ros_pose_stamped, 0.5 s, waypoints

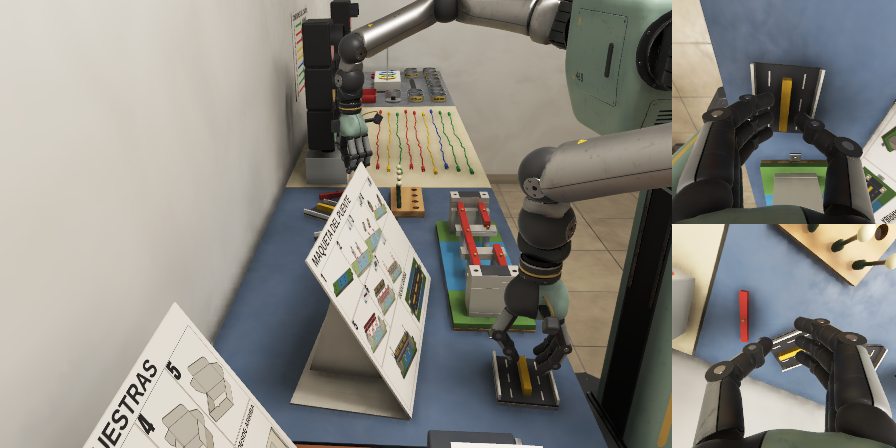R 586 -388 125, -1 0 -100, -49 87 0, 25, tips 0 -22 145, 23 20 146, 0 20 146, -23 20 146. L 347 375 60, 0 0 -100, 98 -19 0, 24, tips 0 22 145, 23 -20 146, 0 -20 147, -23 -20 146. Base. Camera 651 1081 636, -1 -90 -43, -100 3 -3
right_pose: {position: {x: 0.5857, y: -0.3881, z: 0.1252}, orientation: {x: 0.251, y: -0.968, z: -0.002, w: 0.002}}
right_gripper: {position: 0.0250}
right_thumb: {thumb_x: 0.0000, thumb_y: -0.0224, thumb_z: 0.1450}
right_index: {index_x: 0.0230, index_y: 0.0205, index_z: 0.1463}
right_middle: {middle_x: 0.0000, middle_y: 0.0204, middle_z: 0.1464}
right_ring: {ring_x: -0.0230, ring_y: 0.0203, ring_z: 0.1464}
left_pose: {position: {x: 0.3469, y: 0.3747, z: 0.0603}, orientation: {x: -0.772, y: -0.636, z: 0.000, w: 0.000}}
left_gripper: {position: 0.0239}
left_thumb: {thumb_x: 0.0000, thumb_y: 0.0216, thumb_z: 0.1448}
left_index: {index_x: 0.0230, index_y: -0.0198, index_z: 0.1465}
left_middle: {middle_x: 0.0000, middle_y: -0.0199, middle_z: 0.1466}
left_ring: {ring_x: -0.0230, ring_y: -0.0199, ring_z: 0.1465}
base: {forward: 0.0000, left: 0.0000, turn_left: 0.000}

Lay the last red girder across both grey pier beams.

right_pose: {position: {x: 0.6239, y: -0.4485, z: 0.0898}, orientation: {x: 0.157, y: -0.988, z: 0.001, w: 0.000}}
right_gripper: {position: 0.0247}
right_thumb: {thumb_x: 0.0000, thumb_y: -0.0221, thumb_z: 0.1447}
right_index: {index_x: 0.0230, index_y: 0.0201, index_z: 0.1462}
right_middle: {middle_x: 0.0000, middle_y: 0.0205, middle_z: 0.1464}
right_ring: {ring_x: -0.0230, ring_y: 0.0198, ring_z: 0.1463}
left_pose: {position: {x: 0.3470, y: 0.3748, z: 0.0602}, orientation: {x: -0.772, y: -0.636, z: 0.000, w: 0.000}}
left_gripper: {position: 0.0238}
left_thumb: {thumb_x: 0.0000, thumb_y: 0.0220, thumb_z: 0.1448}
left_index: {index_x: 0.0230, index_y: -0.0191, index_z: 0.1464}
left_middle: {middle_x: 0.0000, middle_y: -0.0200, middle_z: 0.1466}
left_ring: {ring_x: -0.0230, ring_y: -0.0200, ring_z: 0.1464}
base: {forward: -0.0001, left: 0.0000, turn_left: 0.000}
